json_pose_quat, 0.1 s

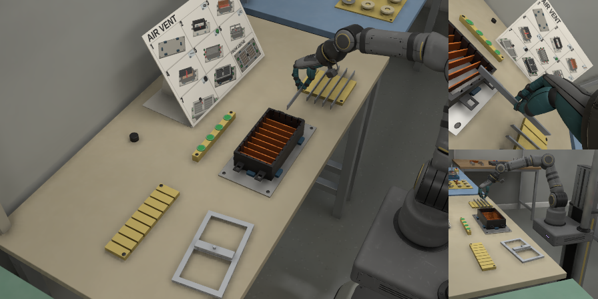R 499 -210 968, 2 -1 -100, 100 0 2, 0, tips 13 33 104, 20 45 106, 5 45 106. Base. Camera 75 924 1922, 36 -60 -71, -86 -50 -2
{"arm": {"position": [0.499, -0.210, 0.968], "rotation": [0.011, 0.708, 0.706, 0.006], "gripper": 0.000, "thumb": [0.013, 0.033, 0.104], "index": [0.020, 0.045, 0.106], "middle": [0.005, 0.045, 0.106]}, "base": [0.000, 0.000, 0.000]}

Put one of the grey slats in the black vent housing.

{"arm": {"position": [0.484, -0.136, 0.971], "rotation": [0.009, 0.706, 0.708, 0.008], "thumb": [0.014, 0.039, 0.103], "index": [0.019, 0.041, 0.104], "middle": [0.005, 0.042, 0.104]}}
